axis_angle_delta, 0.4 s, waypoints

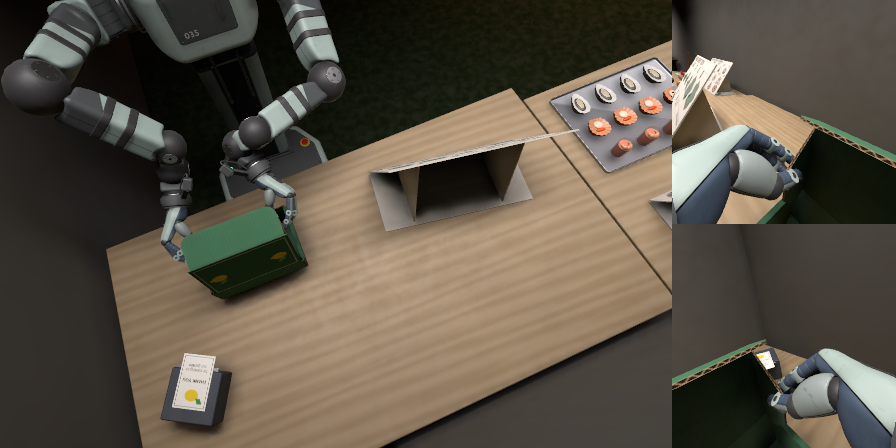R 598 -202 959, 78 35 -51, 43 -90 4, 1, tips 12 34 105, 13 49 107, 4 47 105, -10 46 101. L 596 4 959, 79 -33 -52, -40 -92 -3, 1, tips 14 -34 104, 19 -49 106, 3 -45 105, -11 -43 102. Base. Camera 942 61 1732, -36 7 -93, 35 93 -6

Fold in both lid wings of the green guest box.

right position: -1.3 0.1 -1.3; rotation: 0.19 -0.95 0.24 2.1; gripper: 0.0; thumb: 0.0 1.5 -0.5; index: 0.3 -1.8 -0.7; middle: 0.0 -0.5 -0.2; ring: 0.0 0.0 0.0
left position: -1.4 -0.3 -1.3; rotation: 0.08 -0.89 -0.44 2.6; gripper: 0.0; thumb: -0.3 -1.2 -0.4; index: -0.1 1.0 -0.4; middle: 0.1 0.5 -0.2; ring: 0.0 0.1 0.0
base: 0.0 0.0 0.0
